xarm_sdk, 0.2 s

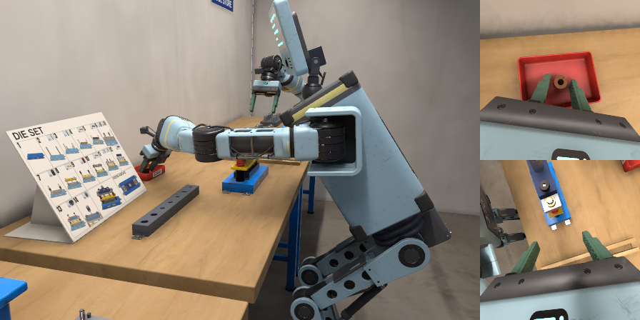R 373 -265 247, 6 47 -88, 99 -13 0, 84. L 764 8 29, 57 -21 -79, -35 -94 0, 38. Base. Camera 30 1345 420, 25 -94 -23, -96 -26 2
right.set_servo_cartesian([372.9, -265.0, 247.3, 179.9, -28.6, 82.7])
right.set_gripper_position(649)
left.set_servo_cartesian([763.6, 8.2, 28.8, -179.7, -37.5, -20.9])
left.set_gripper_position(292)
base.move(0.0, 0.0, 0.0)

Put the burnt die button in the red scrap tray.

right.set_servo_cartesian([372.6, -264.8, 247.7, 179.9, -28.6, 82.7])
left.set_servo_cartesian([758.5, 10.5, 56.1, -179.8, -37.4, -20.9])
left.set_gripper_position(462)
base.move(0.1, 0.0, 0.0)
